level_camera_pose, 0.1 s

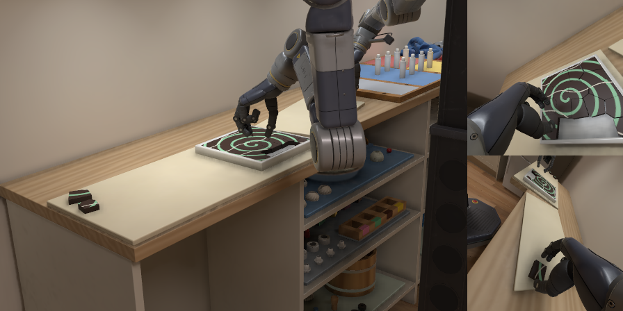R 335 487 1909, -2 100 0, -83 -2 -56, 48, tips 15 16 125, 23 78 126, 6 78 125, -10 40 66, -21 39 59. L 42 446 1414, -1 100 1, 92 2 -38, 33, tips 15 -23 125, 24 -71 126, 6 -71 125, -10 -40 66, -21 -39 59. Base. Camera 532, -1 34 94, 100 4 0
R584622727498600500417498444048t500500500i500500500m500500500r500500500l500500500 L511612603499600501592502462033t500500500i500500500m500500500r500500500l500500500 B500500500

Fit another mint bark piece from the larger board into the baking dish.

R584622727498600500417499444048 L501611597498600500596502472035t499500500i500499500r500500499
